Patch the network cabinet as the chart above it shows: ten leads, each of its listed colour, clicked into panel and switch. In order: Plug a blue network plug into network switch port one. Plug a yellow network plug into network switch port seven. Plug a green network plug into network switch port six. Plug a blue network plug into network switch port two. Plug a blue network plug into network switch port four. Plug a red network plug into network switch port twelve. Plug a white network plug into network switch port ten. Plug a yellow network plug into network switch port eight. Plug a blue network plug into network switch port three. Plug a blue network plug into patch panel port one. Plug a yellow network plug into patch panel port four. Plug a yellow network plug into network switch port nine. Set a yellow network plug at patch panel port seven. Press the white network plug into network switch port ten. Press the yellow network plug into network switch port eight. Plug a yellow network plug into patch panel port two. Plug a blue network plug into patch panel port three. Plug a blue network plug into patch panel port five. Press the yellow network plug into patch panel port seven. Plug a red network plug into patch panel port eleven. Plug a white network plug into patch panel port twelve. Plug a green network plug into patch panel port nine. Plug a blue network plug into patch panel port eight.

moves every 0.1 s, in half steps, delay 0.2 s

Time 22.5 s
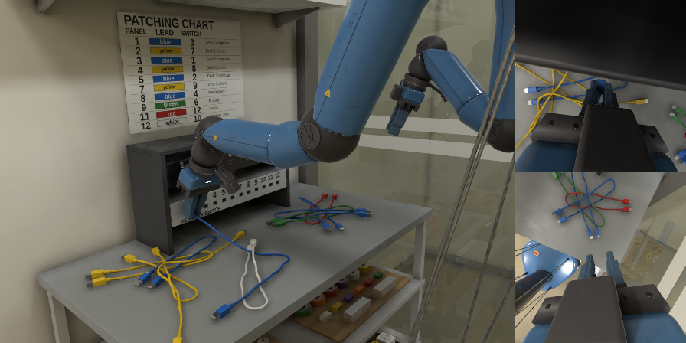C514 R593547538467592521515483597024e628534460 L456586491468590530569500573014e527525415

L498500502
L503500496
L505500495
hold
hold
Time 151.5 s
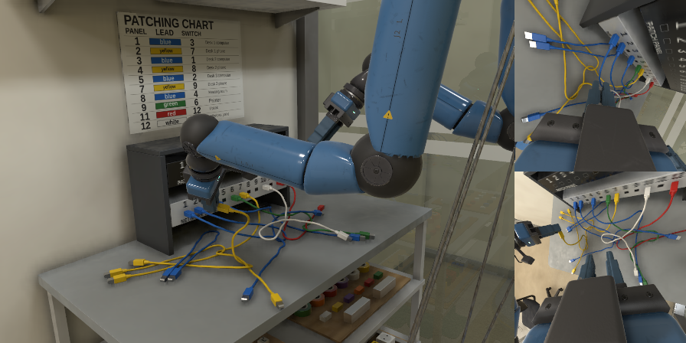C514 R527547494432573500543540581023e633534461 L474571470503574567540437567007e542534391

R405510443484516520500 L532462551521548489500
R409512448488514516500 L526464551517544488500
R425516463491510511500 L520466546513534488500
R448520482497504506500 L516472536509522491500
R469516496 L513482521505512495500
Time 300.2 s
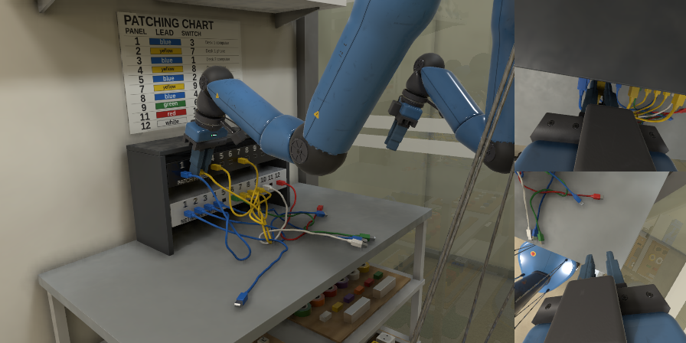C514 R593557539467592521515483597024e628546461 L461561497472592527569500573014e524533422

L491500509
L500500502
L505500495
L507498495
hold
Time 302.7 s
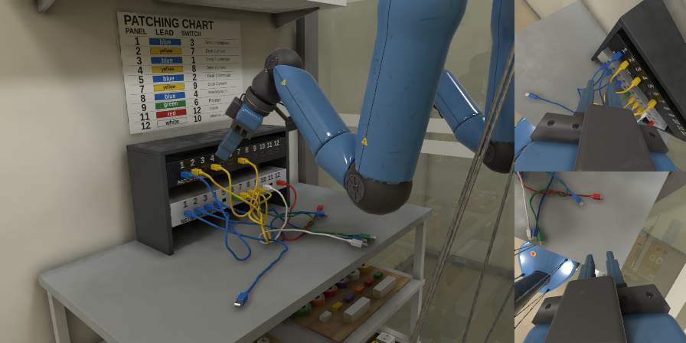C514 R592557539467592521515483597024e628546461 L482545470437574523496467594024e547545398

L532500448530452496500
L526506449528452495500
L522514449525454493500
L521522453523458491500
L517530456523458489500
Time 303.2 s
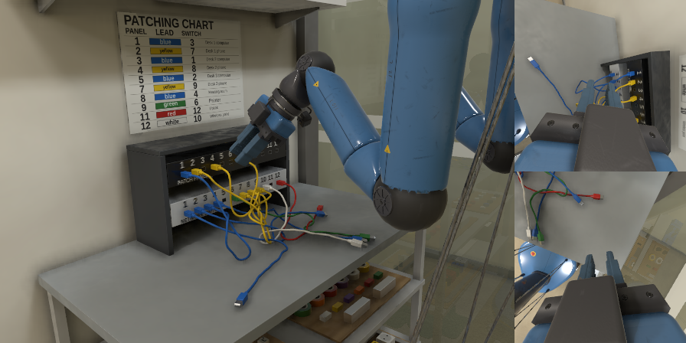C514 R592557539467592521515483597024e628546461 L489546457432572513458447573024e553546386

L515538460521460487500
L514546462516460486500
L510554465514458484500
L506566467510460481500
L500584468501466476500
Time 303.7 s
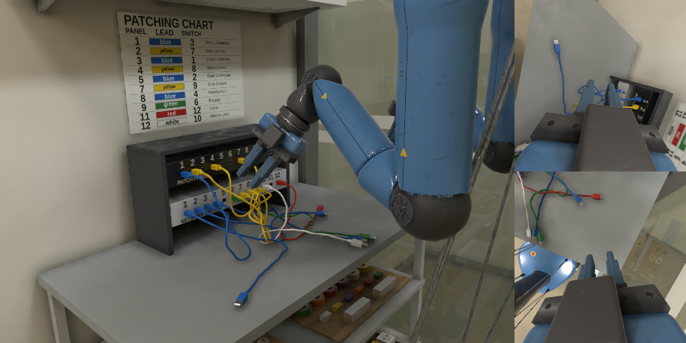C514 R592557539467592521515483597024e628546461 L493557446439579501428444540024e556546379

L496598470486474469500
L495602474471488463500
L493598479463498460500
L496594480463500460500
L496576482470500465500
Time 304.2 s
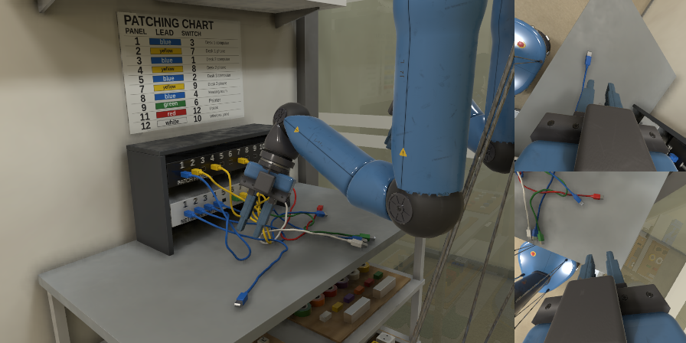C514 R592557539467592521515483597024e628546461 L492584438467591475408475531024e553546386

L496550484479500474500
L499526488488500485500
hold
L500500500
hold
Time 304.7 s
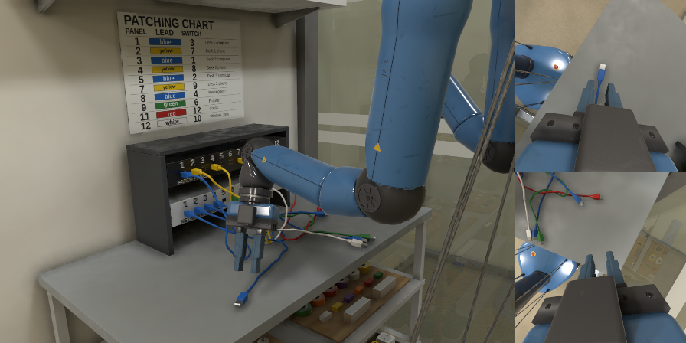C514 R592557539467592521515483597024e628546461 L491597434486590458405500533024e547545394

hold
hold
L497516492
L494532485
L494538483
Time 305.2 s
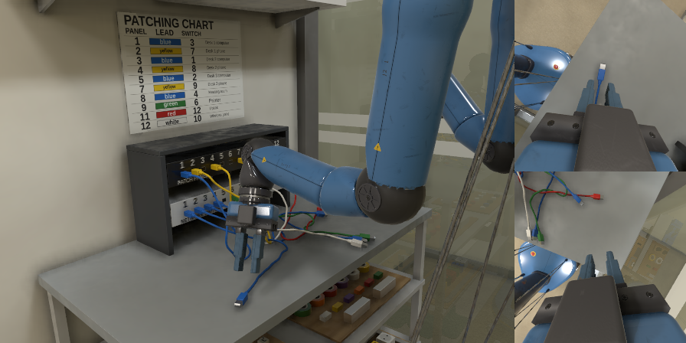C514 R592557539467592521515483597024e628546461 L491598434485590459405499533024e547545394

L494536485
L494530487
L495524489
L497514492
hold
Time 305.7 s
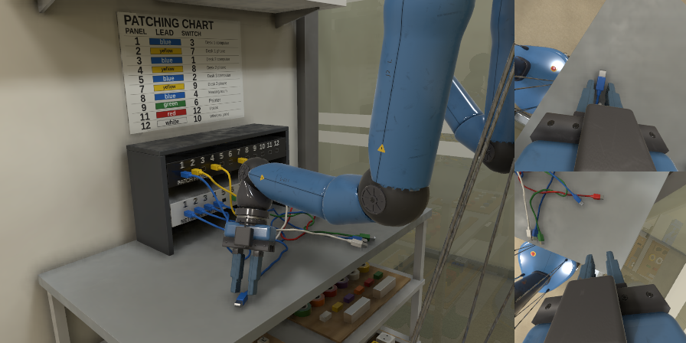C514 R592557539467592521515483597024e628546461 L489607430485590459405500533024e548545392

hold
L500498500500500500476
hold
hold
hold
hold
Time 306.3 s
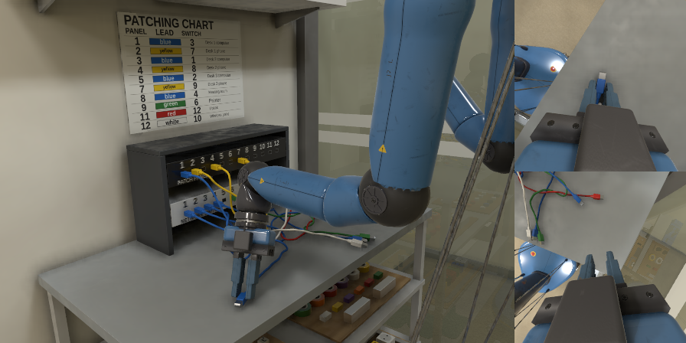C514 R592557539467592521515483597024e628546461 L489608430485590459405500533014e548545392

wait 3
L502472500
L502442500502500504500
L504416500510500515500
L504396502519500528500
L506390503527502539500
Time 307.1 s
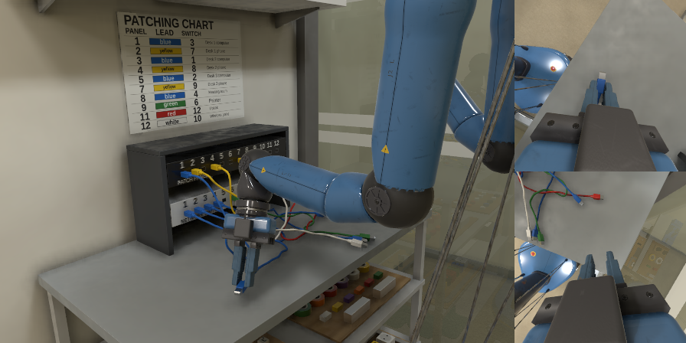C514 R592557539467592521515483597024e628546461 L490593430478591464406490533015e550546389

L505392507528506545500
L502392516519520540500
L501394524508536533500
L500404530499542528500
L500416534493544523500
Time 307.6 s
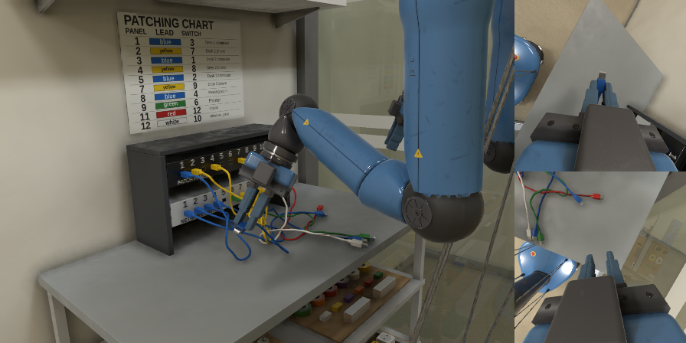C514 R592557539467592521515483597024e628546461 L491566433445583487421455541014e559545376

L501428540490546519500
L500436546488546518500
L498446551486546514500
L495456557483546510500
L489464564481548508500
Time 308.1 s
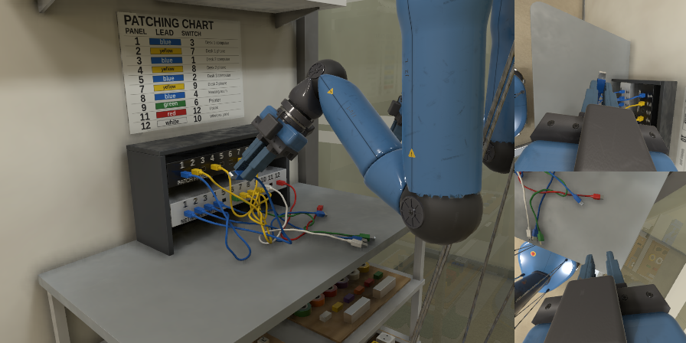C514 R592557539467592521515483597024e628546461 L491546445430571507456449574014e557545377

L486474568479548507500
L484484572476550505500
L483492577474552503500
L479500579472554501500
L477508579470556500500
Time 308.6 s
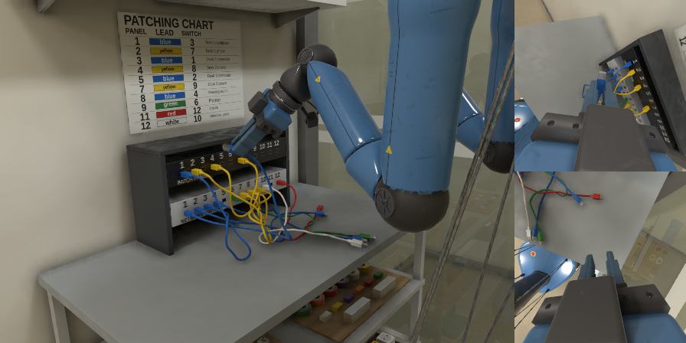C514 R592557539467592521515483597024e628546461 L487540464434571524499467594014e551546391

L473516578469554494500
L469522576469552490500
L466530573468552486500
L464538571470550483500
L465550565476544489500
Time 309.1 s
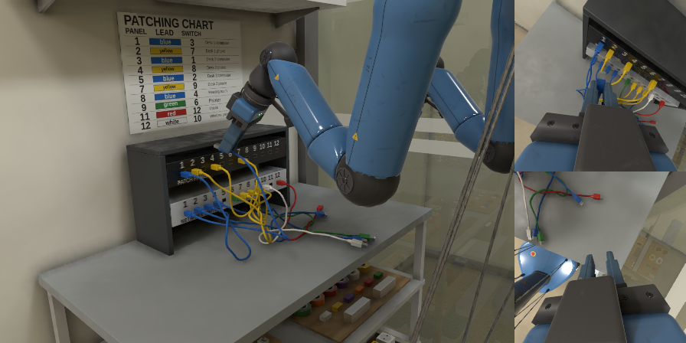C514 R592557539467592521515483597024e628546461 L479546486454584530547494588014e539541411

L470560554485536494500
L478556533494522497500
L486542516
L495522505502500500500
hold
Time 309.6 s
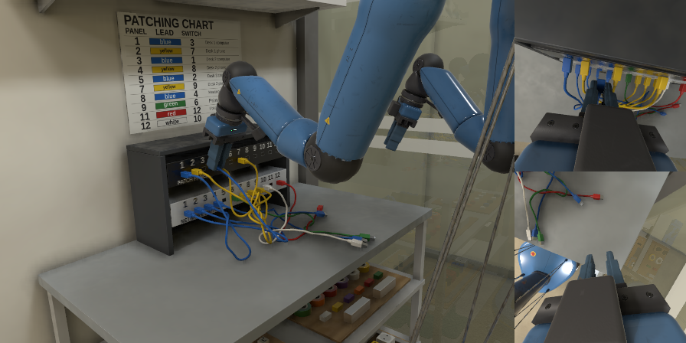C514 R592557539467592521515483597024e628546461 L471560499468590530569500572014e531536419

hold
hold
L498500500498500496500
L496498500495500495500
L496498500493500495500
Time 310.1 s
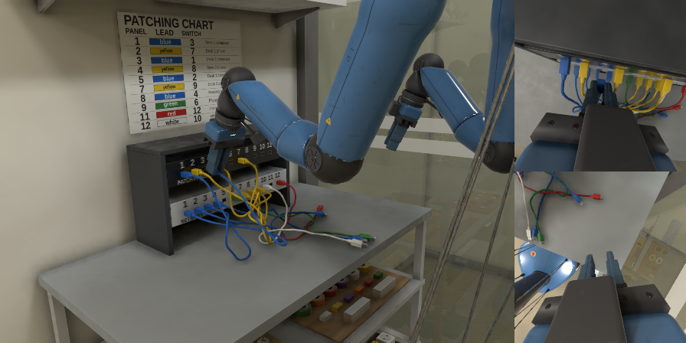C514 R592557539467592521515483597024e628546461 L471561499469590530569500573014e531536420

L496500500493500493500
L496500500493500493500
L496498502493500495500
L495498505495500495500
L491498507498500496500
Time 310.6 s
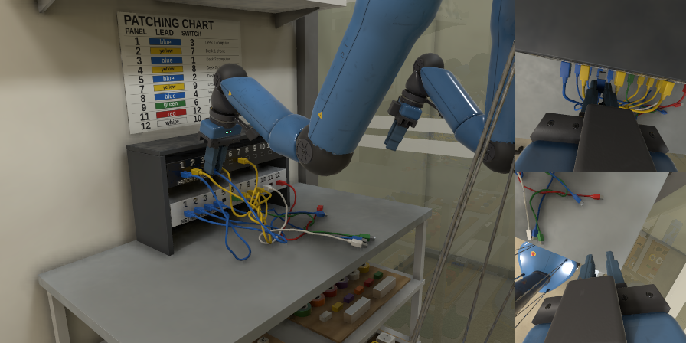C514 R592557539467592521515483597024e628546461 L470561499475594524569500573014e527533424

L489500509
L487498512
L485498512
L483498512
L482498514
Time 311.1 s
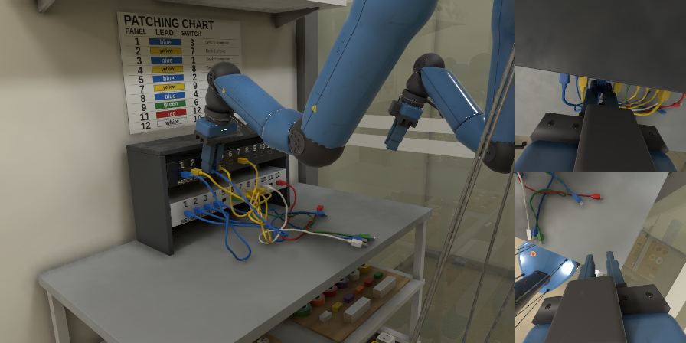C514 R593557539467592521515483597024e628546461 L468560502477595522569500572014e524530427

L480498517
hold
hold
L491498505
L498498498
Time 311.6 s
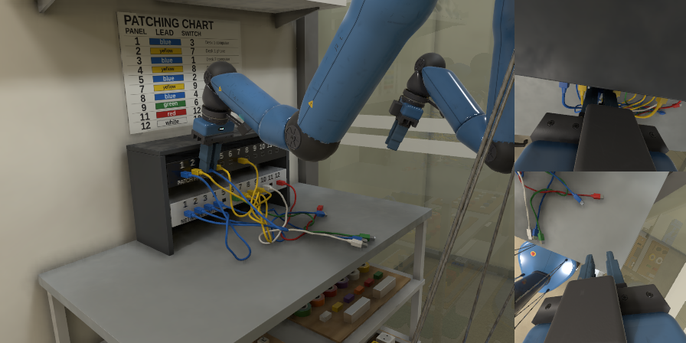C514 R593557538467592522515483597024e628546461 L467560502478595521569500572014e523529429

hold
hold
hold
L498498500502500502514
L498498500500500502510
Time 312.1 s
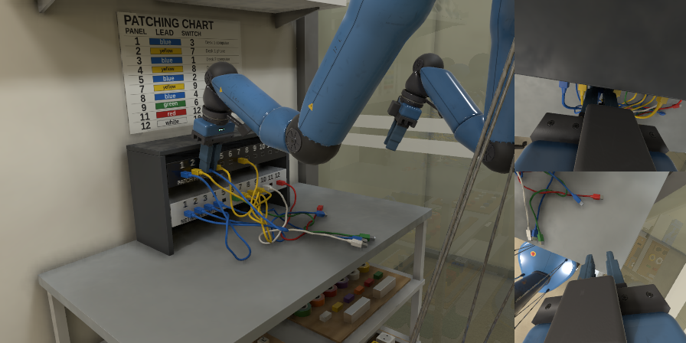C514 R592557539467592521515483597024e628546461 L467560502477595522569500572014e524530428

hold
hold
hold
hold
R498498500500502500500 L502496498
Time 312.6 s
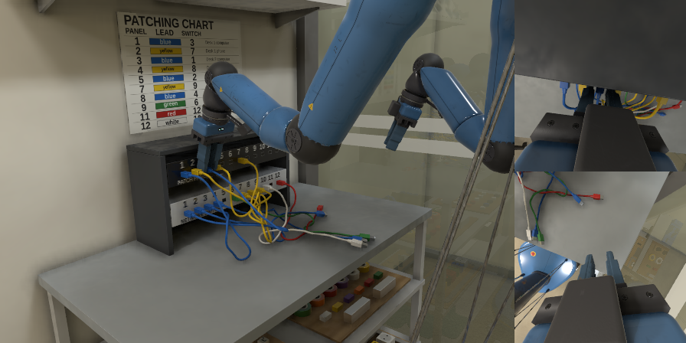C514 R592557539467592521515483597024e628546461 L466560503476595522569500572024e524530427

R488496501500512502500 L505478491
R474496505500526502500 L510462481
R463500508498542502500 L514466448500506502500
R453504510498554502500 L514478416498514504500
R451506508498560502500 L512488398497520504500
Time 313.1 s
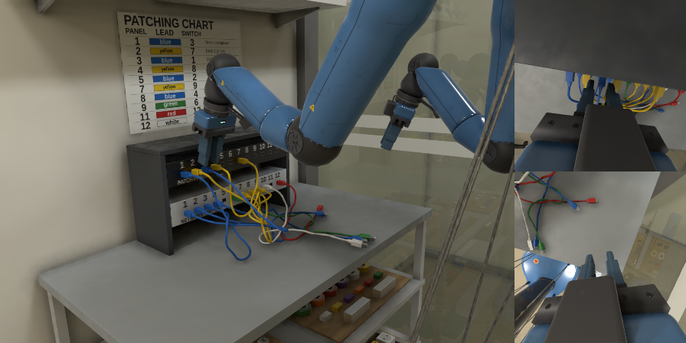C514 R587557540471592527534484593024e628546461 L468554497476594523570501571024e525532424

R452506506499560506500 L511496392497522504500
R456506505499560508500 L511500390497524506500
R460506505499560508500 L511502388497524508500
R461508507499560510500 L511504386497526508500
R461510507499558510500 L513506386497528508500
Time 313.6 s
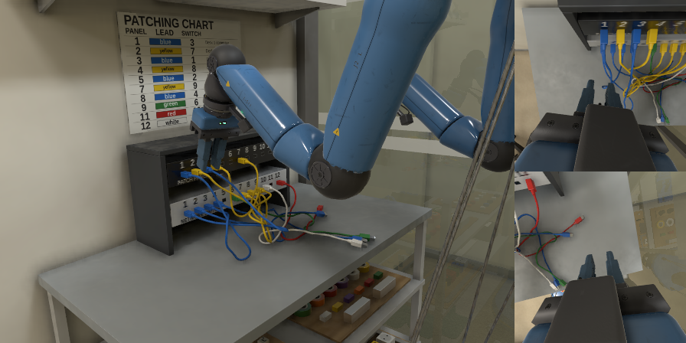C514 R574559542486591538580488559024e626546466 L471552467475593526583507555024e534541405

R462510505499558512500 L513506388497526510500
R464510502499560512500 L511506390497524510500
R464512500500560514500 L511506390497524508500
R462512501500558514500 L509508392497524508500
R462512501500558514500 L506512401497520506500
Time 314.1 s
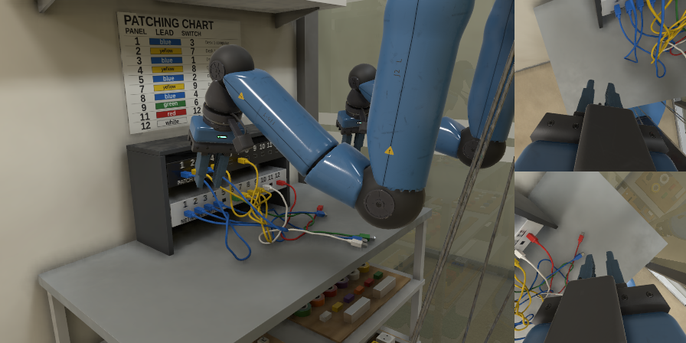C514 R562563543501591542600499500024e618545472 L475554433474591532594516530024e548546388

R462514501500558516500 L504514413497516504500
R464516498498558516500 L503516439496510500500
R464516498498558516500 L500514466495504495500
R461516497496558515500 L498508486497502494500
R461518495496558515500
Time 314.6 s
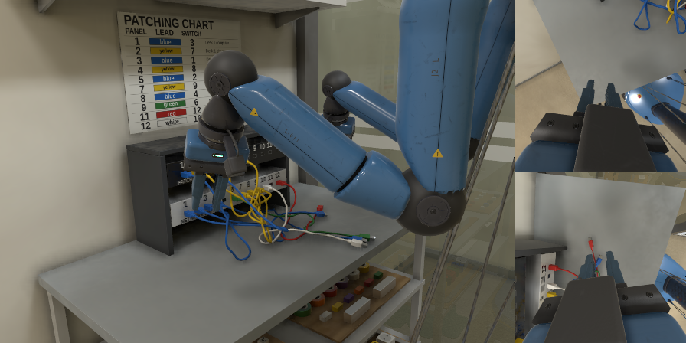C514 R553566543510592539587512451024e608543478 L476557416476592532596518520024e556546385

R457522491495556513500
R454530487493554509500
R449548480490542501500
R447566474485528492500
R463580478484514488500
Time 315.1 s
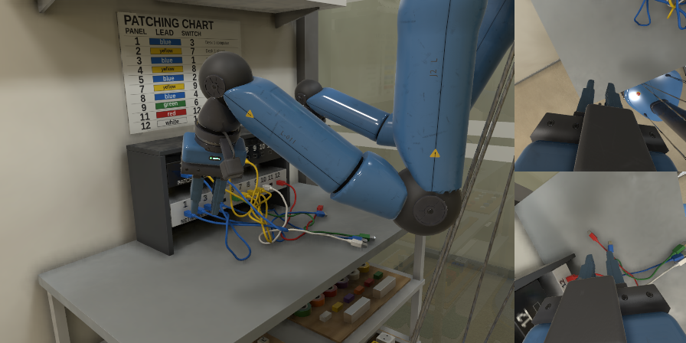C514 R539577540521595524549511413024e595537484 L475557416477592532597517520024e555546385

R486584486486504488500
R505566495491500491500
R512540503
R508520501
R504506500
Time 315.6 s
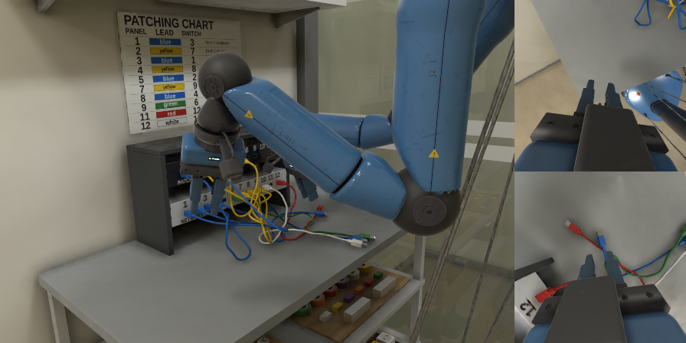C514 R536594538530594515545499411024e587533488 L475557416477592532597517520024e555546385

hold
hold
hold
R500500500
R504502500503498506500
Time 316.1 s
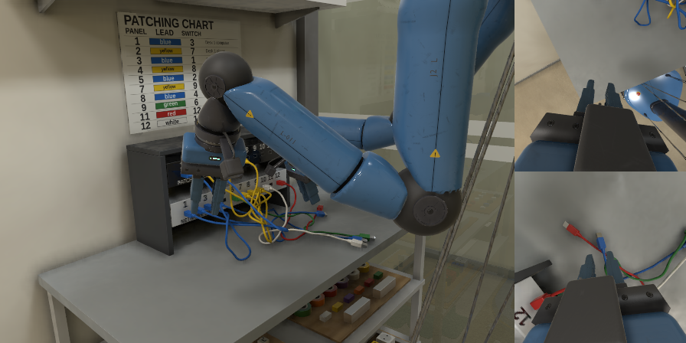C514 R537595538530594515546500411024e588533487 L475557416477592532597517520024e555546385

R510508499508494515500
R516510498513490523500
R518510498513490527500
R518512498513490529500
R516514500513488529500
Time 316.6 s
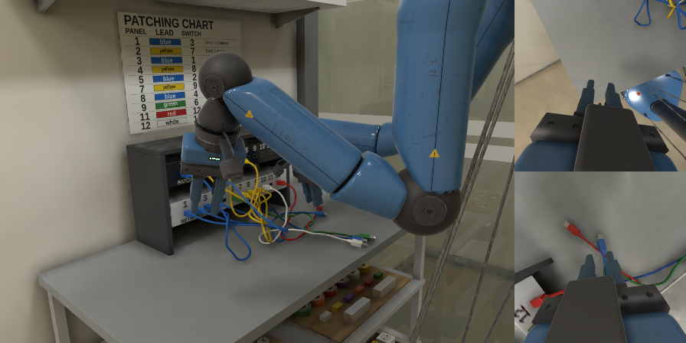C514 R540597537514596524550514414024e600540481 L475557416477592532597517520024e555546385

R516516502511488527500
R513522507509488523500
R507530509508492515500
R501534510
R499526508
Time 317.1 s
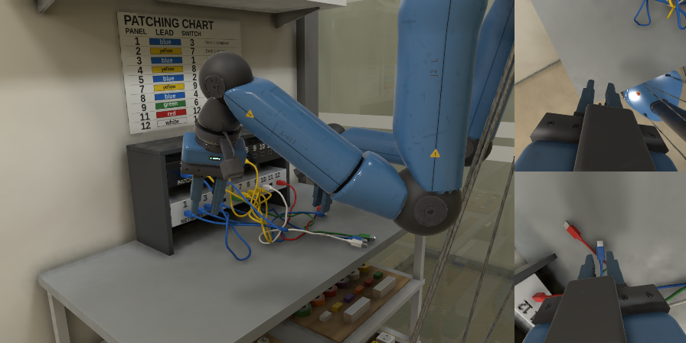C514 R543604539489593534553534422024e615544472 L475557416477592532597517520024e555546385

hold
hold
hold
hold
R500500500500500500476
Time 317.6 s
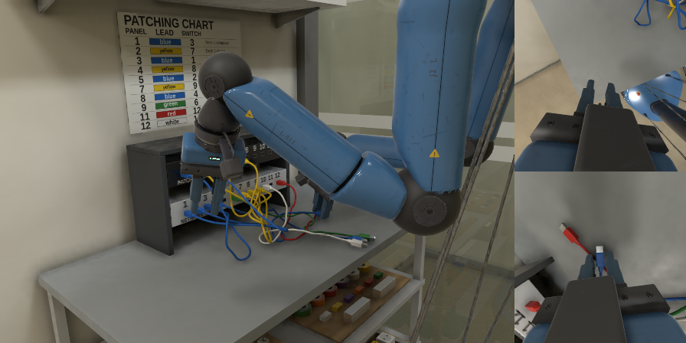C514 R543606539489593534553534422024e615544473 L475557416477592532597517520024e555546385

hold
hold
hold
hold
hold
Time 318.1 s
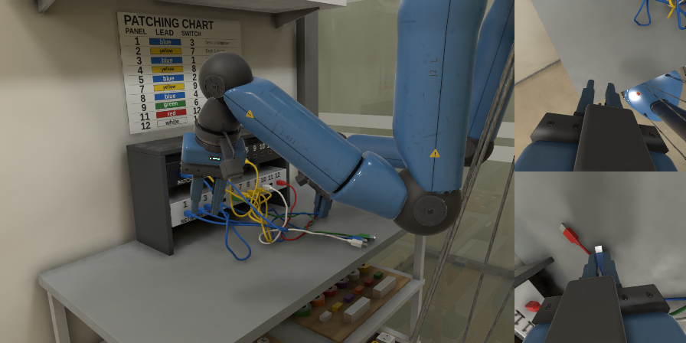C514 R543606539489593534553534422014e614544473 L475557416477592532597517520024e555546385

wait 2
R505472491493492495500
R511444476486484488500
R512436452487472477500
R510436428490458471500
R508440414496450468500
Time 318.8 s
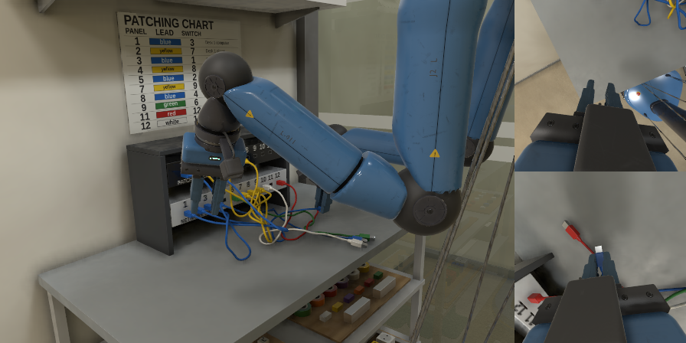C514 R545598536492596527561526426014e614544473 L475557416477592532597517520024e555546385

R503442409502446469500
R494444414507442473500
R484444419507440477500
R471442427510438483500
R456440435511436491500
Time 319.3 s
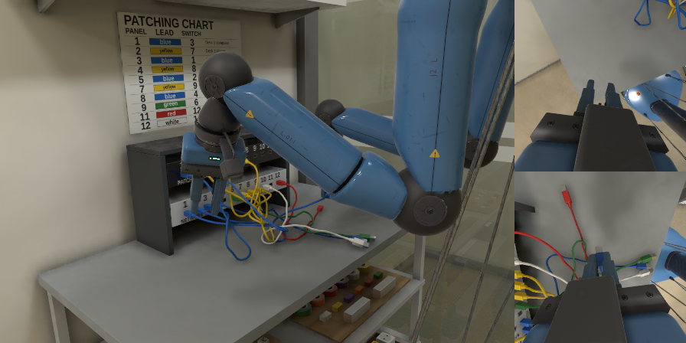C514 R544582513505596529594506466014e614545468 L475557416477592532597517520024e555546385

R443438440510436497500
R433438448508436499500
R417440466506438501500
R401444484504440502500
R389450499502446502500 L500500500
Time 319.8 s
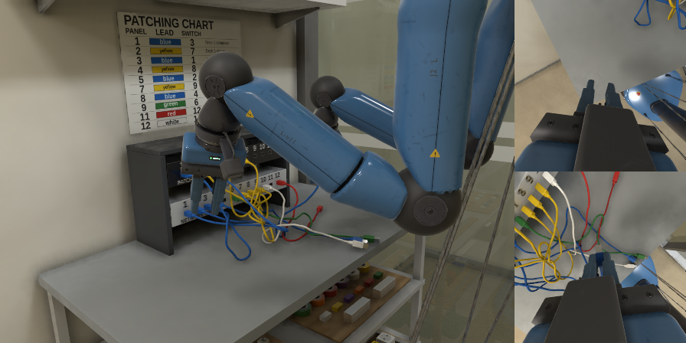C514 R527563496487592537595500532014e606543466 L475557416477592532597517520024e555546385

R392460507500456500500
R434476508498474500500
R480490502
R502498500500500502500
hold
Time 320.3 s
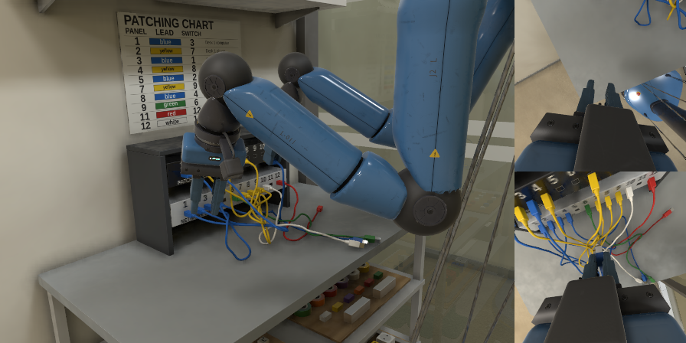C514 R505555497476592532579500561014e591538469 L475557416477592532597517520024e555546385

R502500500
hold
R494500501
R479500507500494500500
R458498517500486500500
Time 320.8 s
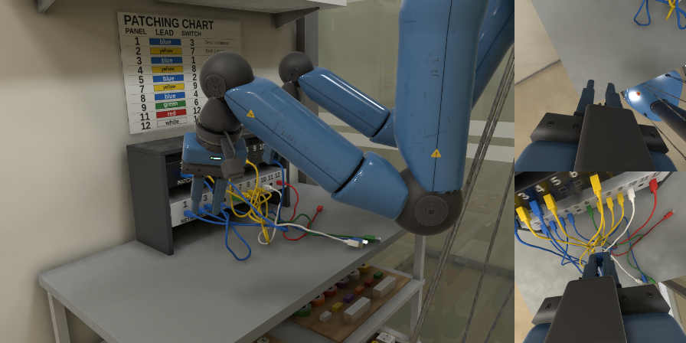C514 R506555496476591532579500561014e591538468 L475557416477592532597517520024e555546385

R439498527500484500500
R426504535498484500500
R424514541498486502500
R431522547500490502500
R450522536
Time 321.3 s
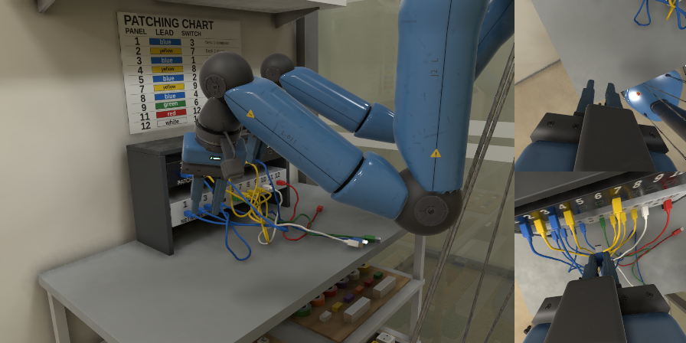C514 R491556503472592528571500570014e579531474 L475557416477592532597517520024e555546385

R471518524
R489510511
hold
hold
hold
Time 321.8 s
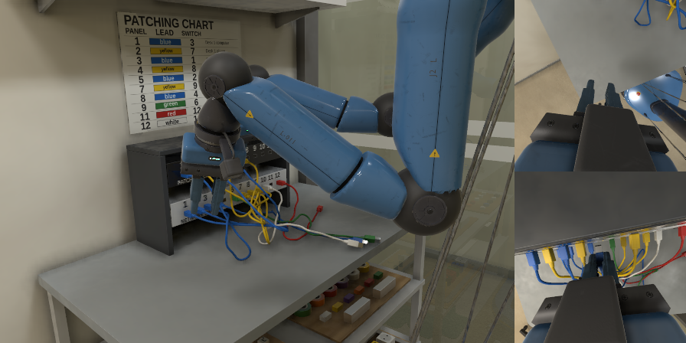C514 R481561511471592528569500572014e574527476 L475557416477592532597517520024e555546385

hold
hold
hold
hold
hold
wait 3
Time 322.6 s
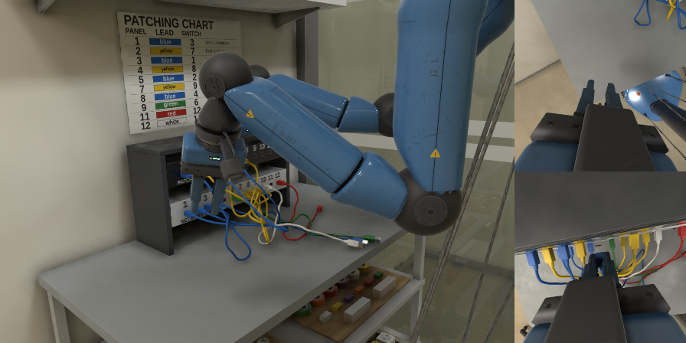C514 R481561511471592528569500572014e574527476 L475557416477592532597517520024e555546385

hold
R494496503
R489494507
R487496510
R489500509
R487498512
R486498514
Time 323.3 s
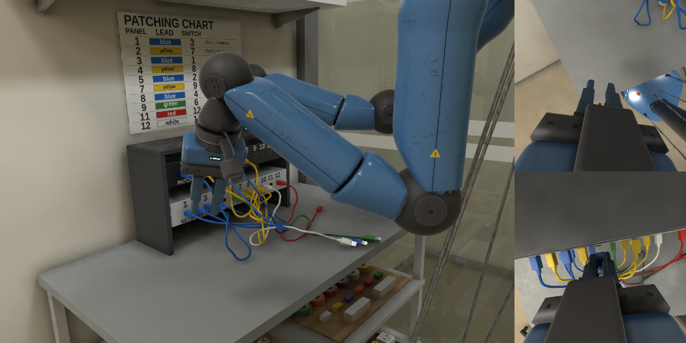C514 R479560512471592528569500572014e571525478 L475557416477592532597517520024e555546385

R484496514
R484496514
hold
hold
R496496502
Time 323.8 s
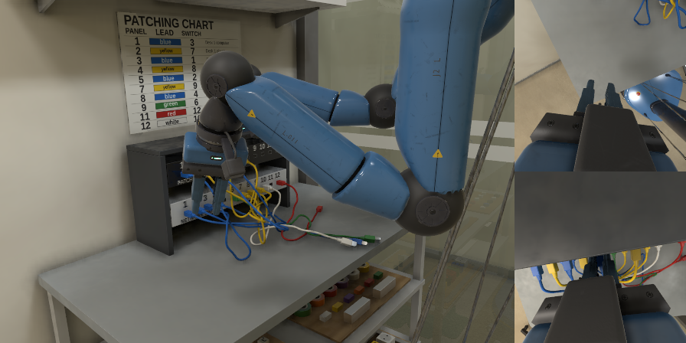C514 R477560514472592527569500572014e569522479 L476557415477592532597517520024e556546385

R502498496
R503498496
R503496496
hold
hold
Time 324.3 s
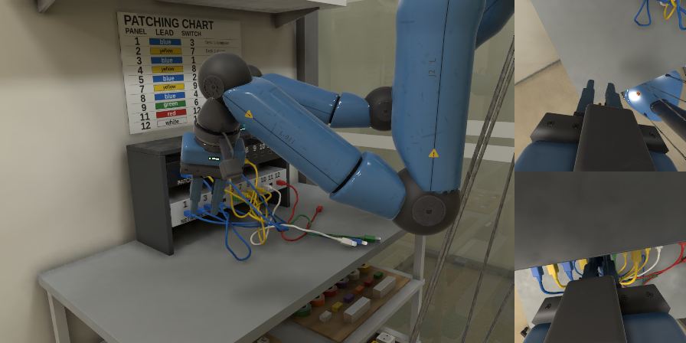C514 R477560514471592528569500572014e570524479 L475557416477592532597517520024e555546385

R503496496500500500515
R503496496500500500510
hold
hold
R503490496
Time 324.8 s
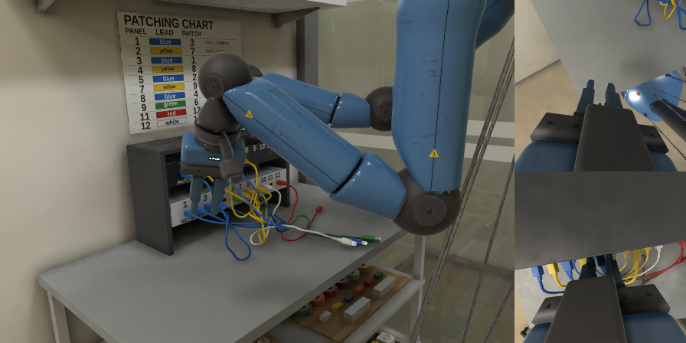C514 R477560514471591528569500572024e570524478 L475557416477592532597517520024e555546385

R509470491
R524456497
R548454512502500500500
R562466531502500502500
R562488547
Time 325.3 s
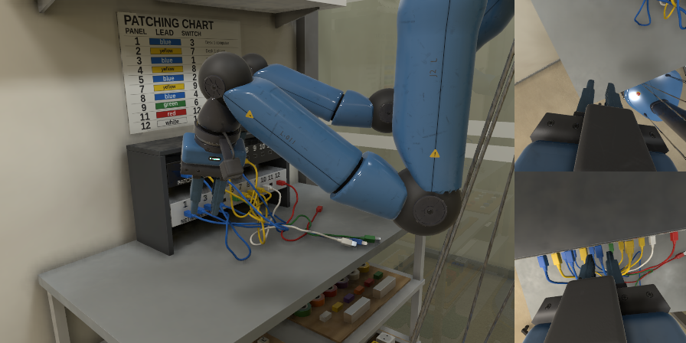C514 R485550515470591529569500573024e573526478 L475557416477592532597517520024e555546385

R544510545
R513526529
R495524513502500500500
R494512503
hold
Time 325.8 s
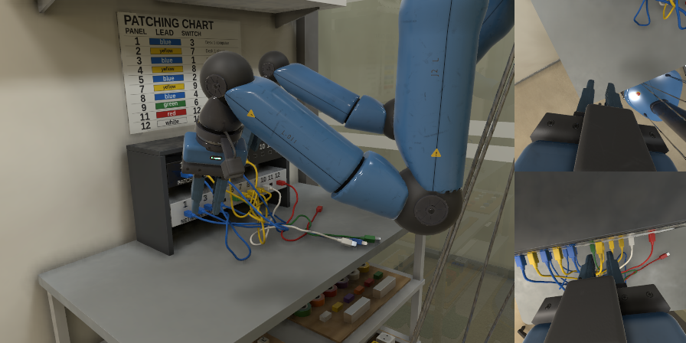C514 R492554523469591529569500573024e579530481 L475557416477592532597517520024e555546385

hold
hold
hold
R496510502500504502500
R495522505500506502500
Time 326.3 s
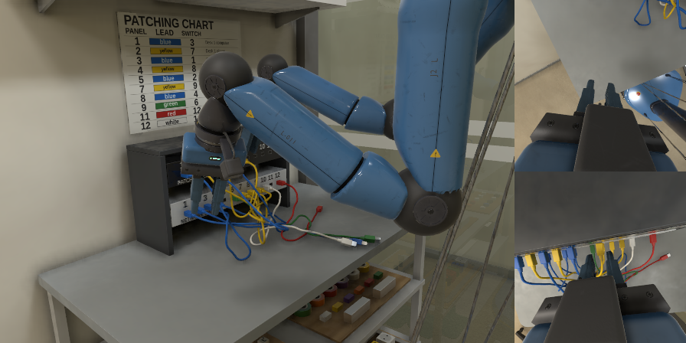C514 R491554523469591529569500573024e579530481 L475557416477592532597517520024e555546385

R495524505
R495520507502502502500
R495516507
R497514504500500500500
hold
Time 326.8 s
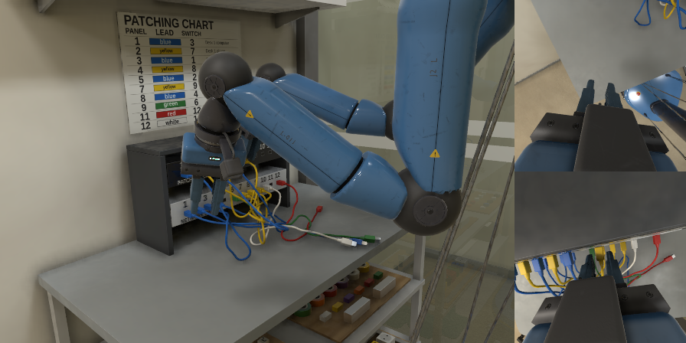C514 R490560524469590531571500570024e580531480 L475557416477592532597517520024e555546385

R500502500
R500500500
hold
R500498500500500500476
hold
hold
